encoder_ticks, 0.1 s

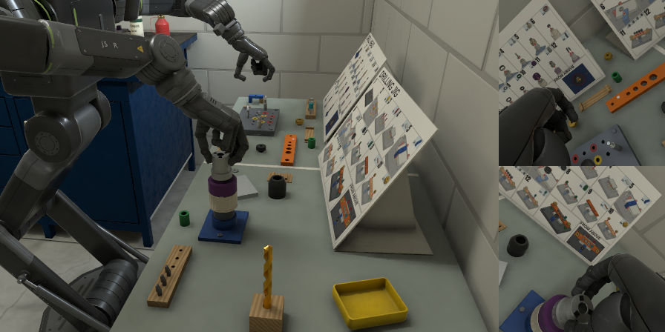R joints 111 66 -121 125 55 -54 66, 435 -251 970, -1 0 -100, 99 12 -1, 27, tips 15 23 124, 24 64 125, 6 66 125, -10 42 56, -22 42 51. L joints 76 71 -81 126 51 -69 62, 432 273 971, 0 -1 -100, -100 0 0, 33, tips 15 -14 108, 16 -80 109, 6 -44 74, -10 -41 66, -22 -40 60. Torso joints 325. Base. Camera 595 -978 1334, -13 88 -46, 99 14 -1
3311,2797,667,3474,2671,1429,2798,27,15,23,124,24,64,125,6,66,125,-10,42,56,-22,42,51,2913,2854,1129,3487,2631,1265,2751,33,15,-14,108,16,-80,109,6,-44,74,-10,-41,66,-22,-40,60,325,0,0,2048

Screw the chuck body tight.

3266,2703,715,3489,2624,1182,3162,13,17,36,121,23,57,123,6,58,122,-10,42,56,-21,42,51,2913,2854,1129,3487,2631,1265,2751,33,15,-14,108,16,-80,109,6,-44,75,-10,-41,65,-21,-40,60,325,0,0,2048
